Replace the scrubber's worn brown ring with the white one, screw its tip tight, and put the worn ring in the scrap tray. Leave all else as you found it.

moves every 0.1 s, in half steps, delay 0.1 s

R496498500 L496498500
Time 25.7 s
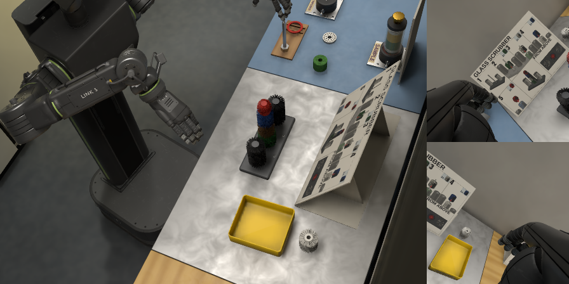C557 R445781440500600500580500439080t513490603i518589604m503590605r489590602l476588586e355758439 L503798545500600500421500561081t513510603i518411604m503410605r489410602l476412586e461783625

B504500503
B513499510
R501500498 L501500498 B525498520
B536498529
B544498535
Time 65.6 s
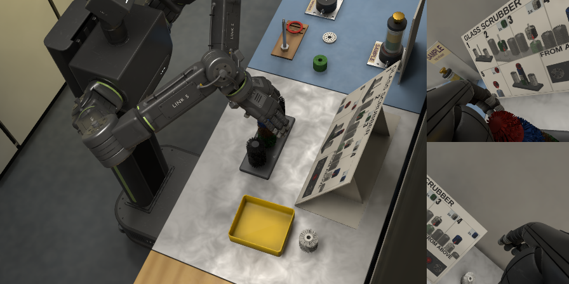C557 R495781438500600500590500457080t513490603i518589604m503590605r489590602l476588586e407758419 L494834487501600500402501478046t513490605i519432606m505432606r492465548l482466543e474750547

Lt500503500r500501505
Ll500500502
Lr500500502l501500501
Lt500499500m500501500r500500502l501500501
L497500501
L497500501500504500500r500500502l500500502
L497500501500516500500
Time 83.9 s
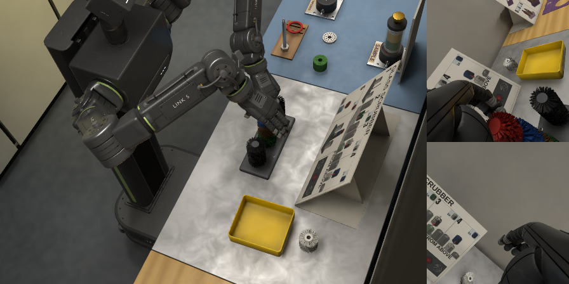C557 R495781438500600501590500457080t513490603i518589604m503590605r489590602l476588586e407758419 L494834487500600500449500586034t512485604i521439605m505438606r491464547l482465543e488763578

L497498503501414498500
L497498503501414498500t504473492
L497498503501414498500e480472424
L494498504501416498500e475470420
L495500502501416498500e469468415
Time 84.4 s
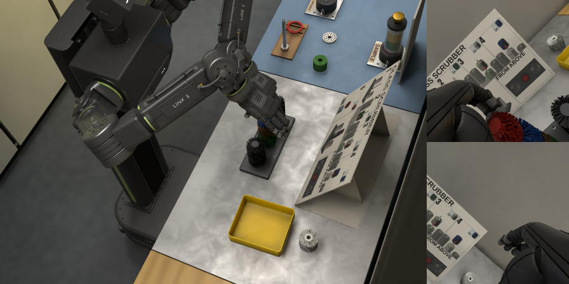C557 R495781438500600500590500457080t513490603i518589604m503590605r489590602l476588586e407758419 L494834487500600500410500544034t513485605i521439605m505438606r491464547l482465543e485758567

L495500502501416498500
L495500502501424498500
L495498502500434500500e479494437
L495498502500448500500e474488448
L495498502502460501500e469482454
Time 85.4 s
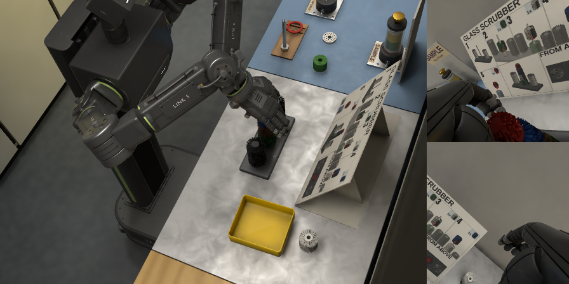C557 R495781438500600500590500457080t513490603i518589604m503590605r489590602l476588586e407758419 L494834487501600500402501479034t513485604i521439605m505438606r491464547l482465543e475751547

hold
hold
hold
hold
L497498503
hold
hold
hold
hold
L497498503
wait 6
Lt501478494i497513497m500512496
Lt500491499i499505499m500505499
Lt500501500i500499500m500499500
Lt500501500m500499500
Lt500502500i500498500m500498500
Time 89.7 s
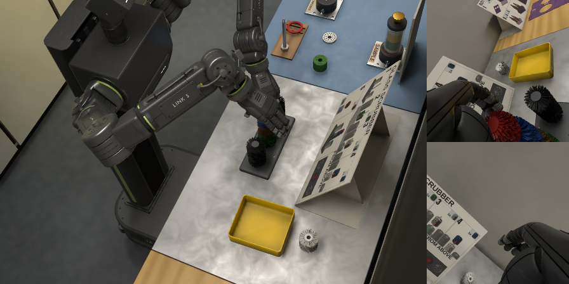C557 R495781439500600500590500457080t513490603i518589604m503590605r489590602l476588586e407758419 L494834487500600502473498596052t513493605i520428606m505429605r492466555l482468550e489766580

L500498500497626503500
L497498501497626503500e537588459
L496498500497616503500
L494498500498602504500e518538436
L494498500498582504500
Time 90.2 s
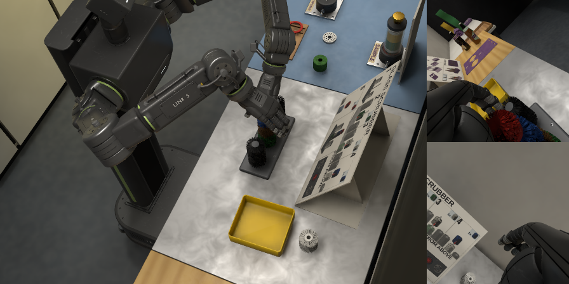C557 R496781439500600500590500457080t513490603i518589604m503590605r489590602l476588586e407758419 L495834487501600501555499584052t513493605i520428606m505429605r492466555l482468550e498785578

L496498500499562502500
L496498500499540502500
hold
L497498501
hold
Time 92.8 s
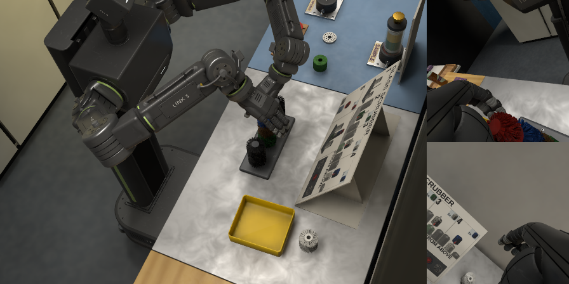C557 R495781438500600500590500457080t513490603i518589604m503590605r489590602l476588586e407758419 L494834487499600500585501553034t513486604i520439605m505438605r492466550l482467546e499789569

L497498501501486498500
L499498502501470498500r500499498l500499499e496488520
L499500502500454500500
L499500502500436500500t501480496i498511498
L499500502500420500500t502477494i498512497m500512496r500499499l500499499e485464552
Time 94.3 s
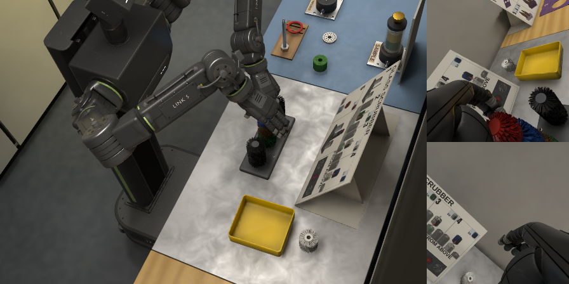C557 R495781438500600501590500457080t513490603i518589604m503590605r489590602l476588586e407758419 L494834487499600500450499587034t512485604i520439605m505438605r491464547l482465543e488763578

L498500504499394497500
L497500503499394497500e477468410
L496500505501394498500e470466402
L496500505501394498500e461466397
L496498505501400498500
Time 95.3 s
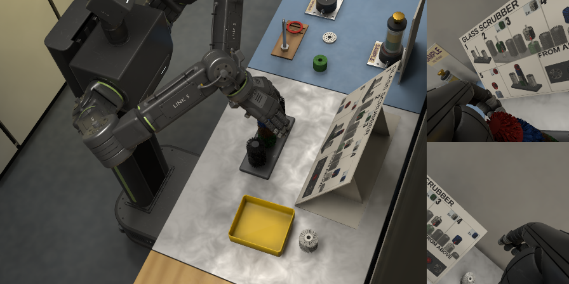C557 R495781438500600500590500457080t513490603i518589604m503590605r489590602l476588586e407758419 L494834487500600500403500477034t513485604i520439605m505438605r491464547l482465543e476751548

hold
L496496505
hold
hold
hold
hold
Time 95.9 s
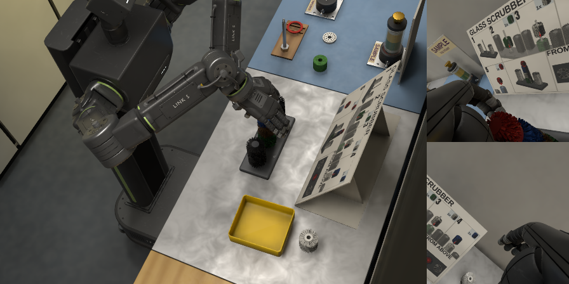C557 R495781438500600501590500457080t513490603i518589604m503590605r489590602l476588586e407758419 L494834487500600500404500470034t513485604i520439605m505438605r491464547l482465543e474750545

hold
hold
L497498503
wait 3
Lt501483497i499510498m500510497
Lt500496500i500502500m500502500
Lt500501500i500499500m500499500
Lt500501500i500498500m500498500
Lt500502500i500498500m500498500
Lt500502500i499498500m500498500
Lt500506500i499494500m500494500r500500501l500500501
Lt499506500i499493500m500493500r501503503l501502504
Lm500495500r500502505l500501503
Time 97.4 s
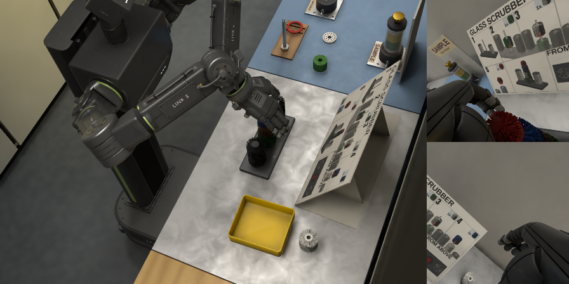C557 R495781438500600500590500457080t513490603i518589604m503590605r489590602l476588586e407758419 L494834487500600500404500470045t513490605i520433606m506432606r491464547l481465543e474750545

Lt499502500r500501503l501502505
Lr500500502
L497500503r500499503l501501503
L497500503500504500500
L497500503500516500500r500500503l500500501
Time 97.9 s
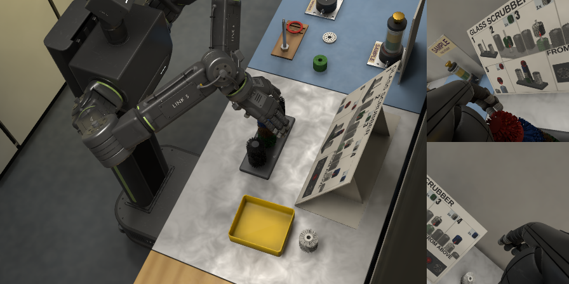C557 R495781438500600500590500457080t513490603i518589604m503590605r489590602l476588586e407758419 L494834487500600500404500470052t512493605i520429606m506429606r492466553l482467549e474750545

L497500503500532500500
L498500504500554500500
L498498504500574500500e518500560
L499498502500596500500
L499498502500614500500e530514598
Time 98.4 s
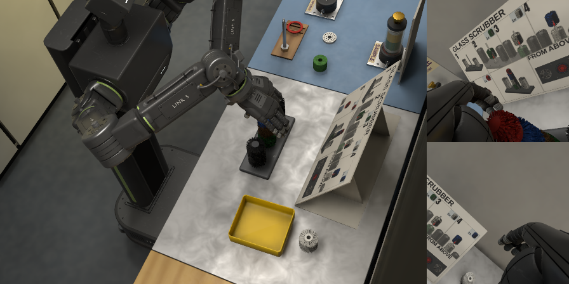C557 R495781438500600501590500457080t513490603i518589604m503590605r489590602l476588586e407758419 L494834487500600500400500501052t512493605i520429606m506429606r492466555l482467550e476750550

L497498501500624500500
L497498503498628499500e552558619
L498500504498630499500
L500500504497630501500
L501498503497630501500
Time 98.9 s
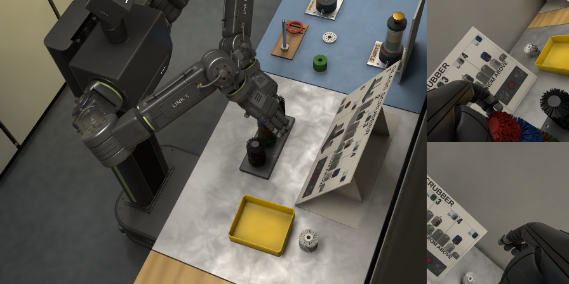C557 R495781438500600500590500457080t513490603i518589604m503590605r489590602l476588586e407758419 L494834487500600501435499576052t512493605i520429606m506429606r492466555l482467550e484757571

L502498501497630501500
L502496501496630500500
L502498501497630501500
L500498500497630503500e547610481
L497498501497628503500
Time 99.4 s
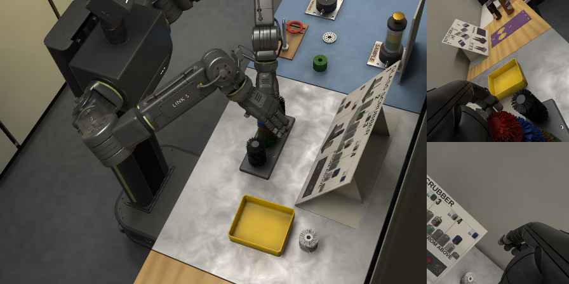C557 R495781438500600500590500457080t513490603i518589604m503590605r489590602l476588586e407758419 L494834487502600502518498598052t512493605i520429606m506429606r492466555l482467550e494776582

L496498500498616506500
L494498500498600506500e518538436
L494498500498578504500
L496498500499558502500
hold
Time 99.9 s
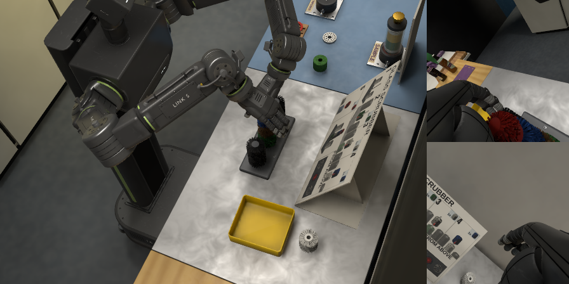C557 R495781438500600500590500457080t513490603i518589604m503590605r489590602l476588586e407758419 L494834487500600500578500562052t512493605i520429606m506429606r492466555l482467550e499788572

L497500501
hold
L497500501500502500500
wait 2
Lm500502500
Lt500496500i500504500m500505500
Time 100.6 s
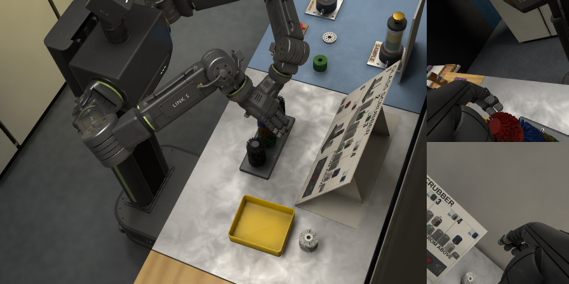C557 R495781438500600500590500457080t513490603i518589604m503590605r489590602l476588586e407758419 L494834487500600500585500553052t512493605i520429606m506429606r492466555l482467550e499789569

Lm500505500
Lt500496500m500506500
Lt500496500i500505500m500506500
Lt500496500i500505500m500506500
Lt500496500i500505500m500506500
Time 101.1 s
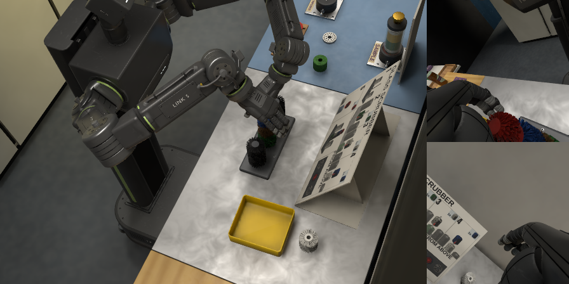C557 R495781438500600500590500457080t513490603i518589604m503590605r489590602l476588586e407758419 L494834486500600500585500553041t513488605i520434606m506436606r492466555l482467550e499789569

Lt500501500i500506500m500501500
Lt500501500i500506500m500500499
Lt500497499i500502499m500504498
Lt501485497i499506498m499509497r500500499l500500499
Lt502476495i499511497m499513496r500500497l501500498
L499498502t501480496i499510498m499511497
Li499511498m500511497l501499498
Lr500500498l501500498
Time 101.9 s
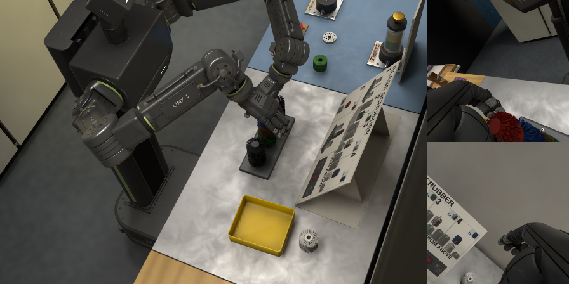C557 R495781438500600500590500457080t513490603i518589604m503590605r489590602l476588586e407758419 L494834486500600500585500553035t512486604i520438605m505439605r492466553l482467548e499789569

Lr500500498
Lr500500498l500500498
hold
Lr500500498l500500498
L499498502500496500500
L499498502500488500500
L499498502500474500500r500499499l500499499
L499498502500458500500t502479495i499511497m500512496e494484530
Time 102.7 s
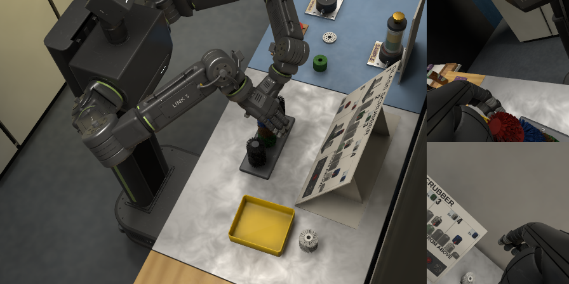C557 R495781438500600500590500457080t513490603i518589604m503590605r489590602l476588586e407758419 L494834486500600500583500555035t512486604i520439605m505439605r492466549l482467544e499789569

L499498502500440500500t502476495i499513497m500513496
L499498502500422500500t503474493i498514496m499515495r499499499l500499499
L498498504500408500500e480454552
L498498504498400499500t503473493
L498498504498396499500r500499499
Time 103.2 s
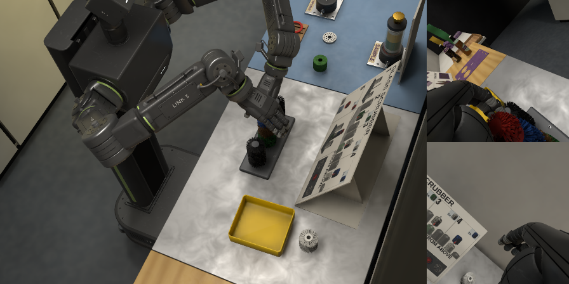C557 R495781438500600501590500457080t513490603i518589604m503590605r489590602l476588586e407758419 L494834486500600501554499584034t512486604i520439605m505439605r491465548l482465543e497784577

L498498504498396499500e457404514
L498500504497396501500e454404496
L496500505497396501500e462422486
L496498505498396499500
L497498503498396499500
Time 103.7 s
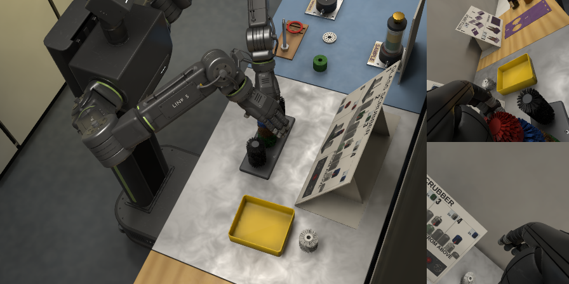C557 R495781438500600501590500457080t513490603i518589604m503590605r489590602l476588586e407758419 L494834487500600500486500599034t512485604i520439605m505439605r491464547l482465543e490767581

L497498503498396499500
L497498503498394499500
L497498503499394497500
L497500503499394497500
L497500503501396498500e473470404
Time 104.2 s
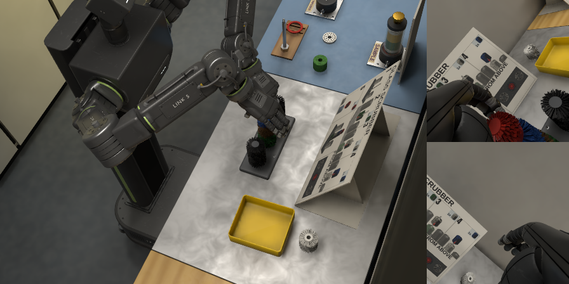C557 R495781438500600500590500457080t513490603i518589604m503590605r489590602l476588586e407758419 L494834487499600500424500565034t512485604i520438605m505439606r491464547l482465543e485758571

L497500503501396498500e463468398
L495500502501398498500
L495500502501406498500
L495500502501420498500e473494426
L495500502501438498500e470490437
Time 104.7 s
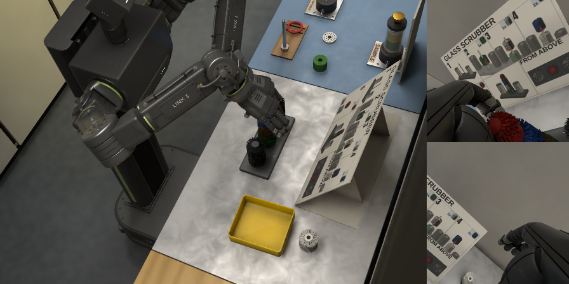C557 R495781438500600500590500457080t513490603i518589604m503590605r489590602l476588586e407758419 L494834487500600500400500501034t512485604i520439605m505439606r491464547l482465543e479752553

L495498502501454498500e467484449
L495496502
L495494502500486500500
hold
hold
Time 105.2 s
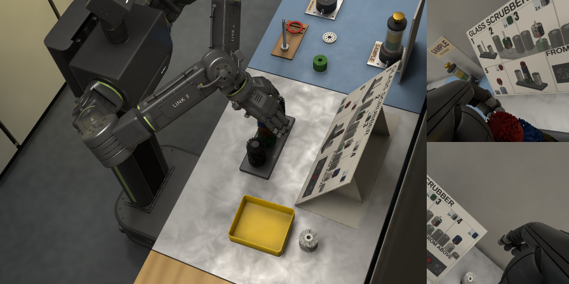C557 R495781438500600500590500457080t513490603i518589604m503590605r489590602l476588586e407758419 L494834487501600500404501471034t512485604i520438605m505439606r491464547l482465543e473750545

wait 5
L497498501
hold
hold
hold
hold
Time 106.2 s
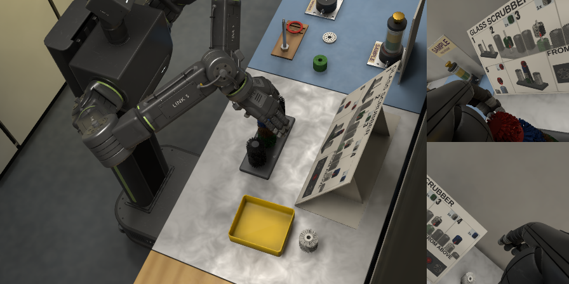C557 R495781438500600500590500457080t513490603i518589604m503590605r489590602l476588586e407758419 L494834487501600500405501470034t512485604i520439605m505439606r491464547l482465543e473750545

L497498501
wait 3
Lt503474493m500516494
hold
hold
Lt503475493i499514497m500515494
Lt501488498i499507499m500507498
Lt500501500i499500500m500500501
Li500499500m500499500
Lt500501500i500498500m500499500
Lt500502500i500498500m500498499
Lt500503500i500497500m500497500
Lt501507500i500492500m500491499r500500501l500502502
Lt501505500i500493500m500493500r500502505l500502505
Lt501503500i500496500r500501504l500501503
Lr500502504l501500502
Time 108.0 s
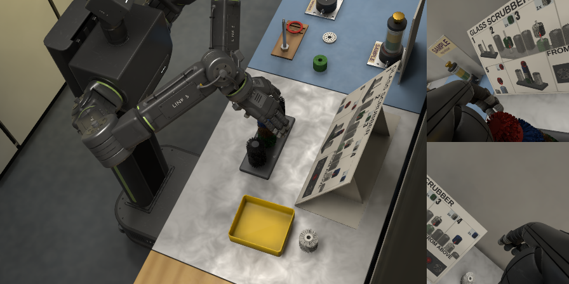C557 R495781438500600501590500457080t513490603i518589604m503590605r489590602l476588586e407758419 L494833487501600500405501470051t512492605i520430606m505429605r492465548l482467545e473750544

Lr500502503l501500501
L496498505m501500500
L494498504500508500500r500500502l500500501
L496498505500522500500t500499500l500500501
L497498503500542500500l500500501
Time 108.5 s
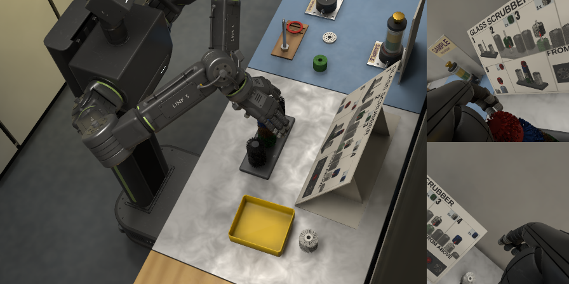C557 R495781438500600501590500457080t513490603i518589604m503590605r489590602l476588586e407758419 L494833487501600500404501471052t512493605i519429605m505428606r492467553l482467547e473750545

L498498504500562500500r500500501l500500501
L498498504500584500500r500500501l500500501e540518575
L499498502500604500500l500500501
L499498502500618500500r500499501l500500501
L499498502500626500500
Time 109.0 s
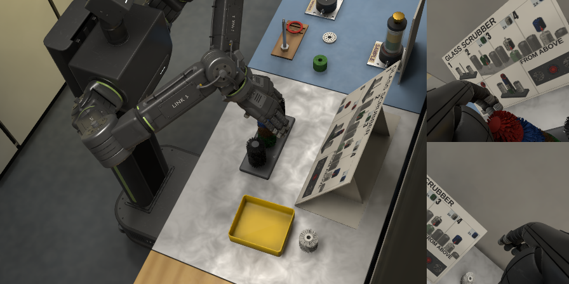C557 R495781438500600501590500457080t513490603i518589604m503590605r489590602l476588586e407758419 L494833487500600500401500515052t513492605i519429605m506428606r492467555l482467549e478751556

L498500504500628500500e538548611
L497500503497630501500l501500501
L498500504497630501500
L500498500497630501500
L503498499496630500500
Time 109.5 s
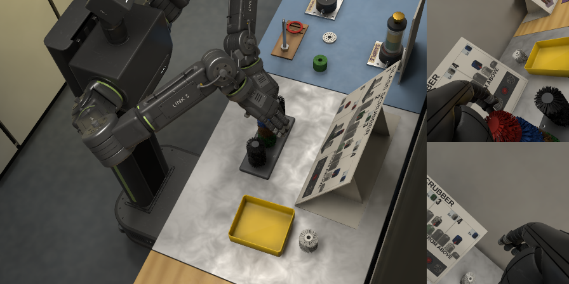C557 R495781438500600500590500457080t513490603i518589604m503590605r489590602l476588586e407758419 L494834487500600502448499586052t513492605i519429605m506428606r492466556l482467550e487761576

L503498499496630500500
L503498499497630503500
L500498500497632503500e544604469
L497498501498624506500
L496498500498612506500e523552436
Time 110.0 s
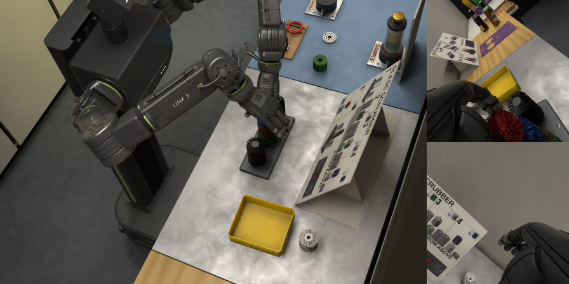C557 R495781439500600500590500457080t513490603i518589604m503590605r489590602l476588586e407758419 L495834487502600502534498594052t513492605i519429605m506428606r492466556l482467550e496781580

L494498500498590504500
L494498500499570502500e508516445
L496498500499546502500
L497498501499526502500
hold
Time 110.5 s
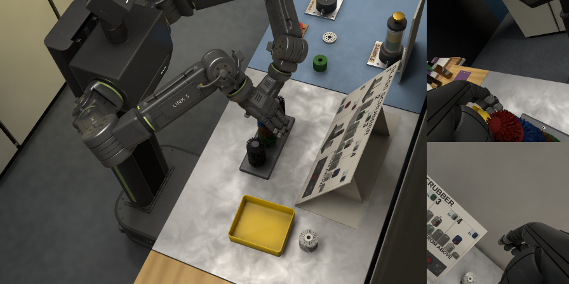C557 R495781438500600500590500457080t513490603i518589604m503590605r489590602l476588586e407758419 L494834487500600500582500557052t513492605i519429605m506428606r492466556l482467550e499788570

hold
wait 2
Lt500497500i500503500m500504500
Lt500495500i500504500m500505500
Li500505500m500505500
Lt500496500i500505500m500506500
